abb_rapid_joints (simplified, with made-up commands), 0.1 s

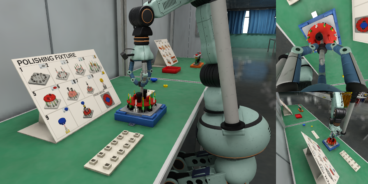R joints -54 -3 111 -11 66 110, 241 287 150, 0 0 -100, 60 -80 0, 22, tips 0 -19 146, 16 10 146, -17 10 146. Torso joints 102. Base. Camera -66 1028 347, 38 -88 -29, -92 -40 0
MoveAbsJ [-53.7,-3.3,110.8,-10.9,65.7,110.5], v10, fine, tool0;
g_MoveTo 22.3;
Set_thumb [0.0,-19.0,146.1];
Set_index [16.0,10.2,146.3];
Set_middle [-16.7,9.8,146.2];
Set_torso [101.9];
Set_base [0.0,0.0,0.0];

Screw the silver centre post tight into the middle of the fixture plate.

MoveAbsJ [-53.8,-3.3,110.8,-11.1,65.7,138.0], v10, fine, tool0;
g_MoveTo 7.2;
Set_thumb [0.0,-10.5,142.6];
Set_index [4.1,4.9,141.2];
Set_middle [-6.3,3.6,141.2];
Set_base [-0.1,0.2,0.0];
